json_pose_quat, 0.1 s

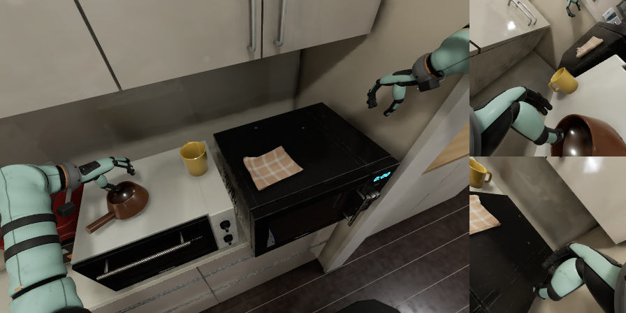R 471 -323 172, 0 0 -100, 100 9 0, 30, tips 13 18 104, 18 60 105, 3 60 105. L 600 368 74, 18 -25 -95, -54 78 -31, 38, tips 13 -14 105, 18 -65 106, 3 -65 105. Camera 149 180 507, 67 -20 -71, -35 -93 -7
{"right": {"position": [0.471, -0.323, 0.172], "rotation": [0.002, 0.676, 0.737, -0.001], "gripper": 0.030, "thumb": [0.013, 0.018, 0.104], "index": [0.018, 0.060, 0.105], "middle": [0.003, 0.060, 0.105]}, "left": {"position": [0.600, 0.368, 0.074], "rotation": [0.048, -0.294, 0.943, -0.148], "gripper": 0.038, "thumb": [0.013, -0.014, 0.105], "index": [0.018, -0.065, 0.106], "middle": [0.003, -0.065, 0.105]}}

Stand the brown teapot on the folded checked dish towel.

{"left": {"position": [0.601, 0.366, 0.067], "gripper": 0.031, "thumb": [0.013, -0.020, 0.105], "index": [0.018, -0.059, 0.106], "middle": [0.003, -0.060, 0.106]}}
